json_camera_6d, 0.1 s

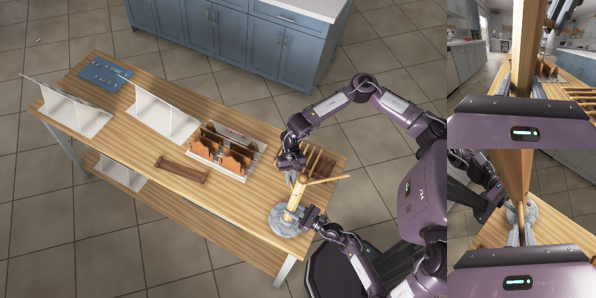R 280 134 1398, 9 86 50, -99 15 -8, 11. L 284 248 1450, -82 -47 32, 57 -70 43, 38. Base. Camera 2375, -2 -54 -84
{"right": {"position": [0.280, 0.134, 1.398], "rotation": [0.143, 0.488, -0.861, -0.986, 0.146, -0.081], "gripper": 0.011}, "left": {"position": [0.284, 0.248, 1.450], "rotation": [-0.018, -0.536, -0.844, 0.571, -0.699, 0.432], "gripper": 0.038}, "base": [0.000, 0.000, 0.000]}

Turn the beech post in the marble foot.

{"right": {"position": [0.279, 0.135, 1.397], "rotation": [0.142, 0.481, -0.865, -0.986, 0.145, -0.082], "gripper": 0.027}, "left": {"position": [0.285, 0.248, 1.452], "rotation": [-0.020, -0.542, -0.840, 0.575, -0.693, 0.434], "gripper": 0.000}, "base": [0.000, 0.000, 0.000]}
